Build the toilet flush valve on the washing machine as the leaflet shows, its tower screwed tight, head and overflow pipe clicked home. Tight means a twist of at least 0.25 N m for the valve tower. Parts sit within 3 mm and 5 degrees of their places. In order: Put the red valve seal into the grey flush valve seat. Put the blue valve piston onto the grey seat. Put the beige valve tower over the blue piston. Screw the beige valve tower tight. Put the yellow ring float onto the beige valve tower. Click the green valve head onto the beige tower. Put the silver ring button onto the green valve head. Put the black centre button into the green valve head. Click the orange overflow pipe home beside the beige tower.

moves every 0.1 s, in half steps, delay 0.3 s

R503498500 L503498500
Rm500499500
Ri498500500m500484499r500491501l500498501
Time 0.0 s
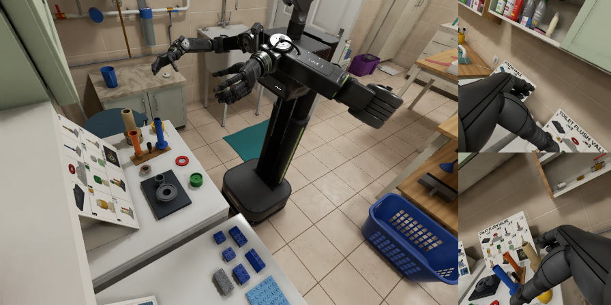C546 R437616493526534410404496471081t513490603i518589604m503589605r489590602l476588586e500618592 L498563375407535489491507599081t513510603i518411604m503411605r489410602l476412586e602569371

Ri496500500m500463488r500464495l502480506
Ri496500500m501454468r502447472l505455497
Rm502466464r502458456l506449473
Rm501486475r502482464l503470461
Rl501491472
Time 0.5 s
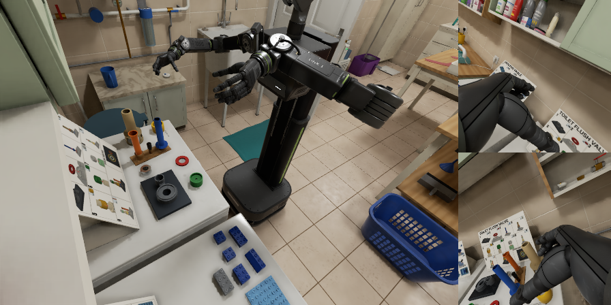C546 R437616493526534410404496471068t513490603i514589604m504551591r490551594l479563591e500618592 L498563375407535489491507599081t513510603i518411604m503411605r489410602l476412586e602569371

Rm500499495l500501487
Rm500500496r500501496
Rl501500497 L503500503
Rr500500498 L502506504501502498500
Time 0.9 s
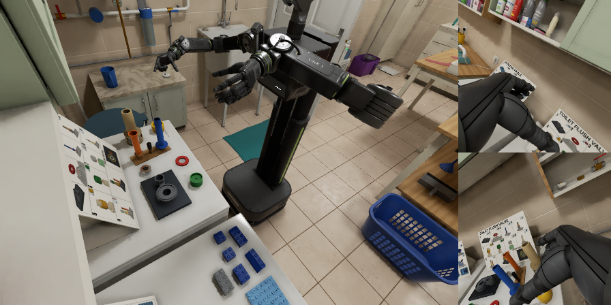C546 R437616493526534410404496471060t513489603i513588604m505537566r492533559l482532554e500618592 L498563375407535489491507599081t513510603i518411604m503411605r489410602l476412586e602569371

L499514504501504496500e498512496
L496524507504508493500e495524493
L494534510503512490500e494532492
L494542513506516487500e494540492
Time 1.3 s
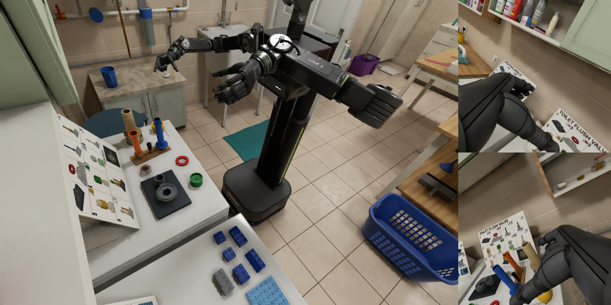C546 R437616493526534410404496471060t513489603i513588604m505537563r492533556l482532550e500618592 L498564376407536490492507599081t513510603i518411604m503411605r489410602l476412586e601569371

L494550513507520485500e496550492
L497558516509522484500e498556493
L500564516507524482500e502560494
L504568514507526482500e507568495
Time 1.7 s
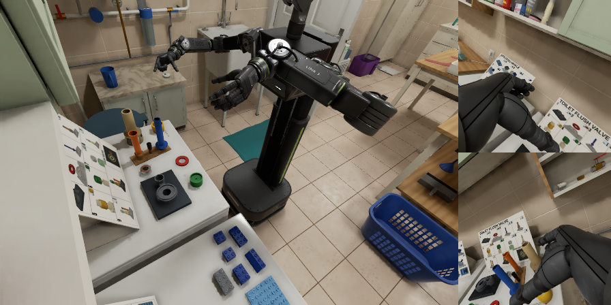C546 R437616493526534410404496471060t513489603i513588604m505537563r492533556l482532550e500618592 L496571378410543498500504600081t513510603i518411604m503411605r489410602l476412586e601574370

Re497498497 L509570511506526484500e514574499
L516572509507526485500e522578502
L522572505506526484500e526574506
L528572500504526485500e535572511
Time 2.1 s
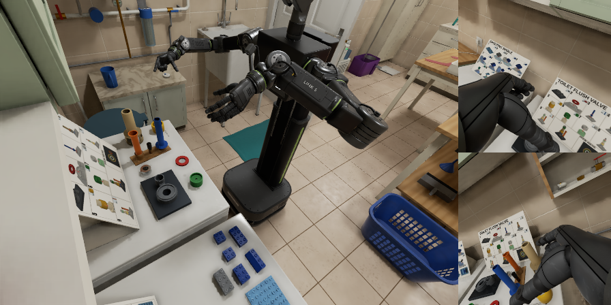C546 R437616493526534410404496471060t513489603i513588604m505537563r492533556l482532550e500618592 L496583381416552514515499599081t513510603i518411604m503410605r489410602l476412586e601585369

L534570497503524487500e540568515
L541568495501522490500e546566520
L545566490498520490500e552558522
L549562489496520489500e553548524
